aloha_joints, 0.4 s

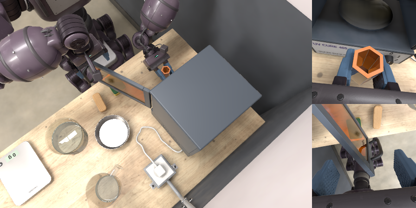R joints 106 61 -64 108 -70 101 -106, 548 -120 326, 0 0 -100, 0 -100 0, 94. L joints 115 50 -119 118 20 -70 -54, 674 110 133, 90 0 -43, 0 -100 -1, 33. Torso joints 214. Camera 957 -176 997, -23 19 -95, 64 77 0
[2.010, 0.865, -2.078, 2.055, 0.342, -1.214, -0.937, 0.35, 1.857, 1.064, -1.114, 1.890, -1.226, 1.758, -1.850, 1.00, 0.214]

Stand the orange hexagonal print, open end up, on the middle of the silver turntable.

[2.002, 0.856, -2.073, 1.996, 0.349, -1.171, -0.955, 0.25, 1.857, 1.064, -1.114, 1.889, -1.226, 1.758, -1.851, 1.00, 0.214]
